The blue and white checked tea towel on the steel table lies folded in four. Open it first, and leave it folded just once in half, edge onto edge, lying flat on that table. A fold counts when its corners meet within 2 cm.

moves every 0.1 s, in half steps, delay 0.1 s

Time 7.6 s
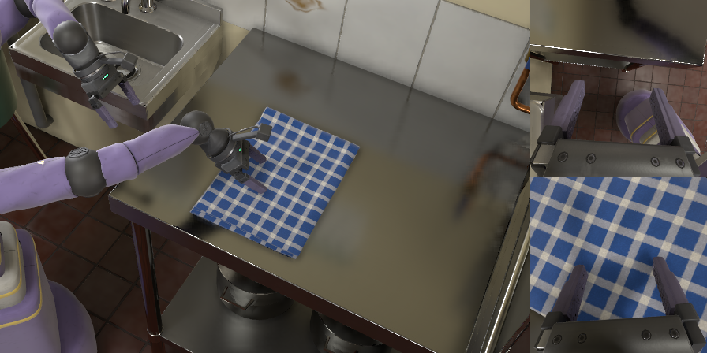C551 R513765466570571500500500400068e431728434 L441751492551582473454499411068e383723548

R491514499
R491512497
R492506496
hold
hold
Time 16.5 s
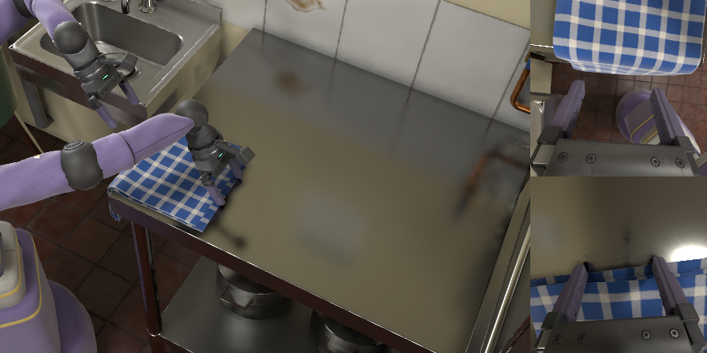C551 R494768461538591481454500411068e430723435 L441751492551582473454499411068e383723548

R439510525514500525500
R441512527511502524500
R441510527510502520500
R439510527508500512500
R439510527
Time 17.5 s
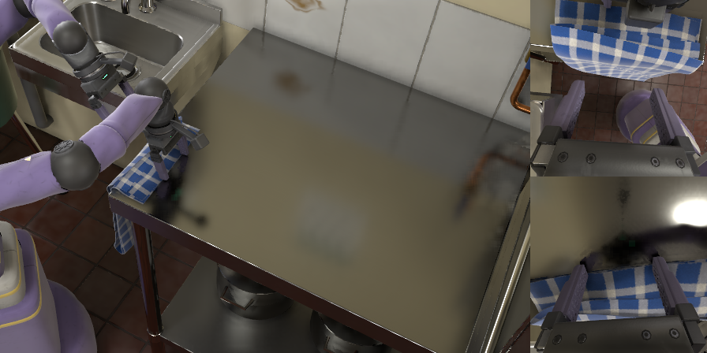C551 R465768475519598490454500411068e429716431 L441751492551582473454499411068e383723548

hold
hold
hold
hold
hold
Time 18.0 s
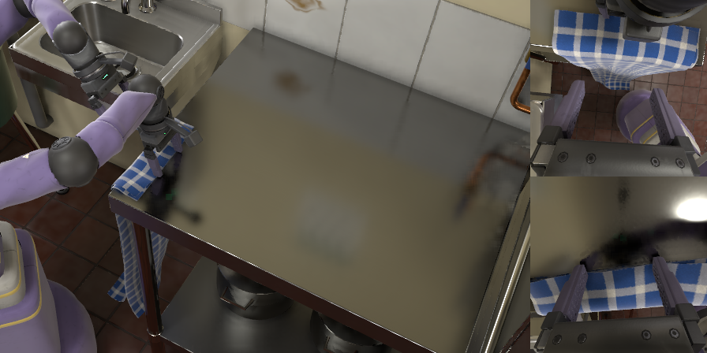C551 R463768476518598490454500411068e429716431 L441751492551582473454499411068e383723548

hold
hold
hold
hold
hold
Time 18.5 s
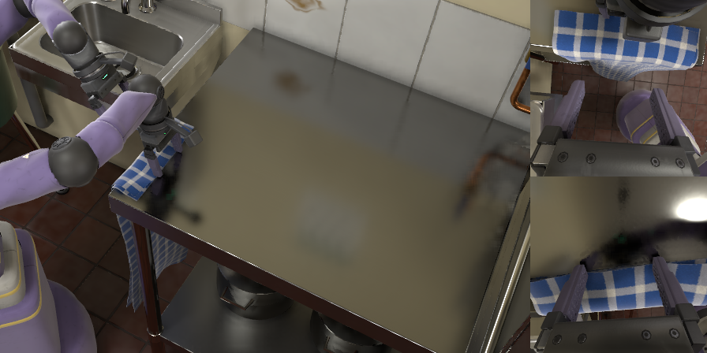C551 R463768476518598490454500411068e429716431 L441751492551582473454499411068e383723548

hold
hold
hold
hold
hold
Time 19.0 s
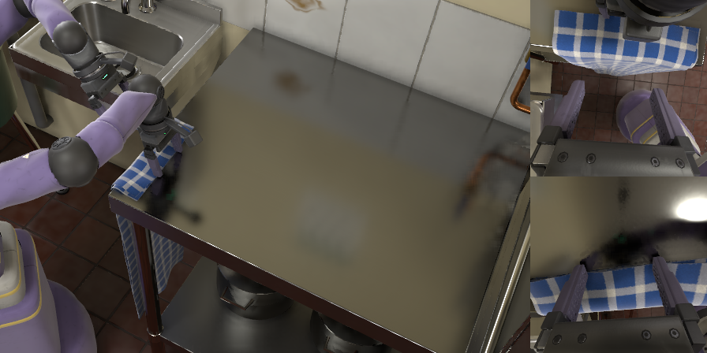C551 R463768476518598490454500411068e429716431 L441751492551582473454499411068e383723548

hold
hold
hold
hold
hold
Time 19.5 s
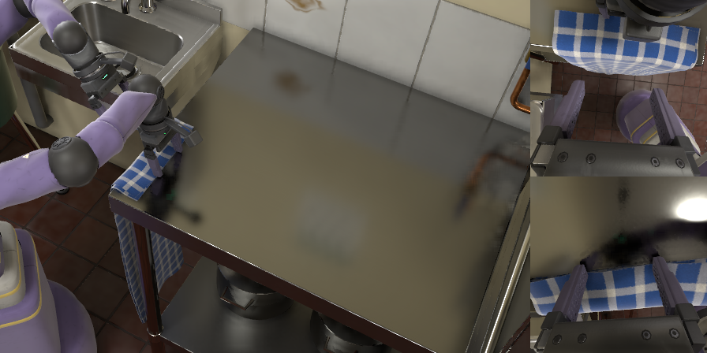C551 R463768476518598490454500411068e429716431 L441751492551582473454499411068e383723548

hold
hold
hold
hold
hold
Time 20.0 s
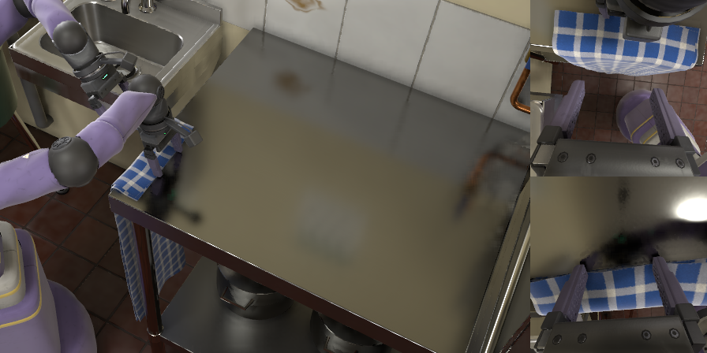C551 R463768476518598490454500411068e429716431 L441751492551582473454499411068e383723548

hold
hold
hold
hold
hold
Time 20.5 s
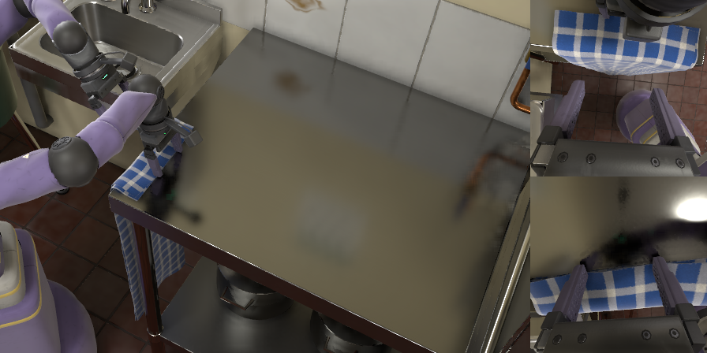C551 R463768476518598490454500411068e429716431 L441751492551582473454499411068e383723548

hold
hold
hold
hold
hold
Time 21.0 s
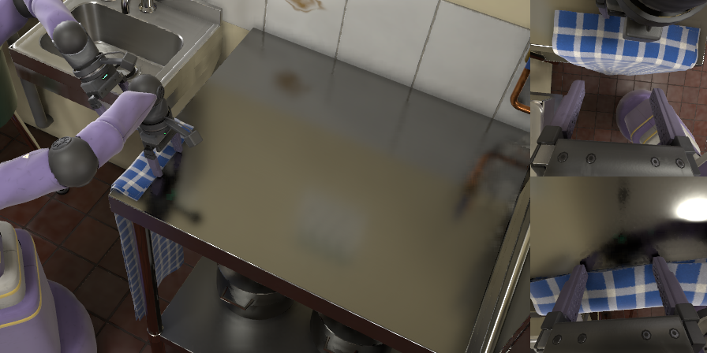C551 R463768476518598490454500411068e429716431 L441751492551582473454499411068e383723548

hold
hold
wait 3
R499510496
R508510491
R521510485
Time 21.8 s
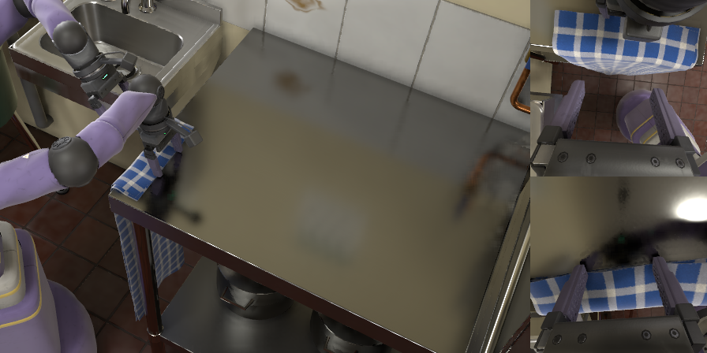C551 R464768476518598491454500411068e429717430 L440751492551582473454499411068e383723548

R535510477
R545510469 L503500495
R549510468 L519506481
R551508470 L537516465
R551508468 L554530452
